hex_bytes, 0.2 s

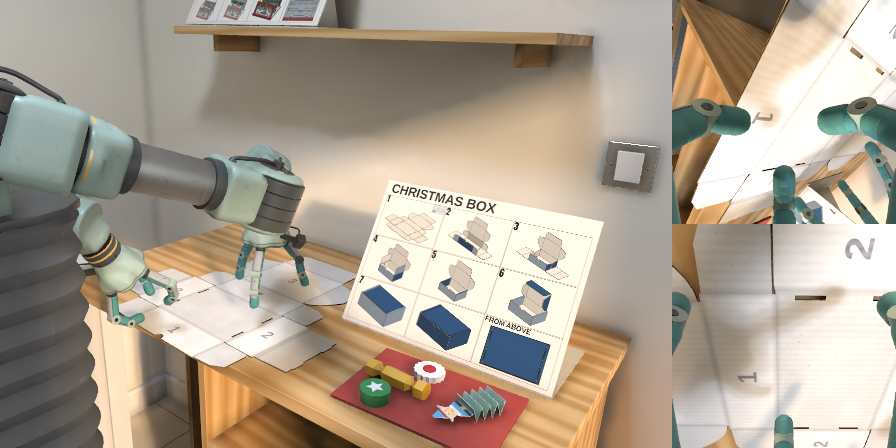R -126 475 1061, -1 100 0, -94 -1 -34, 142, tips 0 -82 147, 71 41 147, -71 41 147. L -327 485 977, 36 83 43, -40 -28 87, 52, tips 0 34 135, 29 -17 135, -29 -17 134. Base. Camera 540, 1 31 95, 100 -3 0

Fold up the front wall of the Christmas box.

8008008008008008000DB8008738027A37CE8028597CB8028227FB839800800800A2D800800800800800800800800800800800800
